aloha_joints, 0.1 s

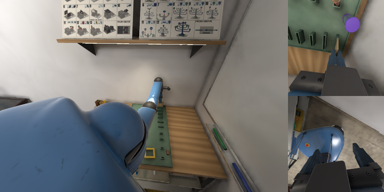R joints 0 -33 141 0 -108 0, 227 -215 708, 0 0 -100, 0 -100 0, 94. L joints 43 63 41 10 -102 103, 589 644 877, 14 -10 -99, 59 81 0, 4. Torso joints 527. Base. Head 60 35. Camera 74 76 1471, 41 71 -57, 87 -50 0
[0.756, 1.094, 0.718, 0.170, -1.773, 1.798, 0.04, -0.008, -0.574, 2.464, -0.001, -1.892, 0.007, 1.00, 0.527, 0.000, 0.000, 0.000, 1.049, 0.611]

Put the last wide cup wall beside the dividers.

[0.756, 1.094, 0.716, 0.170, -1.771, 1.797, 0.00, -0.008, -0.574, 2.462, -0.001, -1.890, 0.007, 1.00, 0.532, 0.000, 0.000, 0.000, 1.049, 0.612]
